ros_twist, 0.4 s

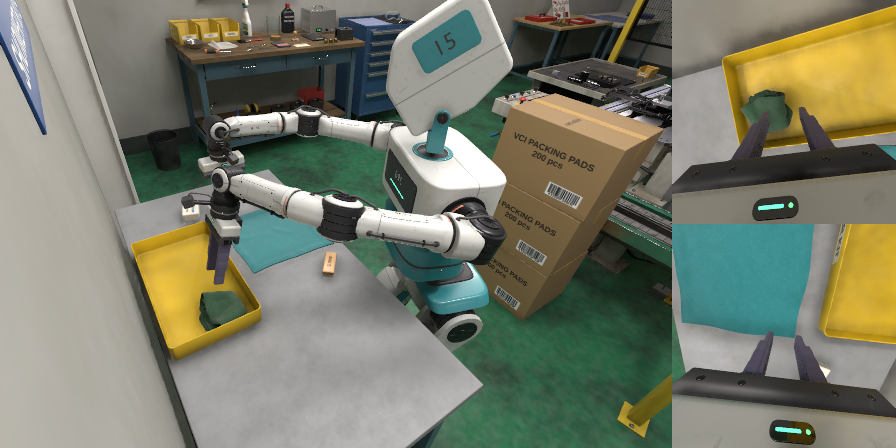R 606 -281 915, -1 0 -100, 94 34 -1, 39. L 635 49 924, 24 21 -95, 33 -94 -12, 56. Base. Camera 511 767 1636, -20 -76 -62, -98 21 6

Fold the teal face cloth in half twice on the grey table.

right_twist: {linear: {x: 0.030, y: 0.010, z: -0.014}, angular: {x: -0.07, y: -0.02, z: -0.01}}
right_gripper: {position: 0.039}
left_twist: {linear: {x: -0.035, y: -0.042, z: 0.019}, angular: {x: -0.02, y: 0.09, z: -0.62}}
left_gripper: {position: 0.039}
cmd_vel: {linear: {x: 0.000, y: 0.000}, angular: {z: 0.000}}
